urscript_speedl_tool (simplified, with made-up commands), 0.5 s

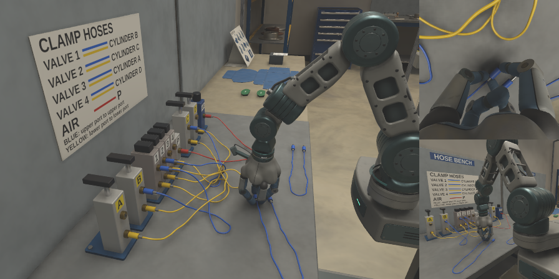R 140 586 729, 0 100 9, 100 0 5, 4, tips 0 -14 159, 42 0 158, 0 9 157, 23 0 99. Base. Camera 606, 0 46 89, 100 1 0

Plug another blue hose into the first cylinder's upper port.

speedl(in_tool([0.000, 0.000, 0.000, 0.00, 0.00, 0.00]), a=5)
rq_move(255)
set_thumb([0.000, 0.014, -0.006])
set_index([-0.004, 0.000, -0.002])
set_middle([0.000, -0.004, -0.003])
set_ring([0.000, 0.000, 0.000])
set_base([0.000, 0.000, 0.000])
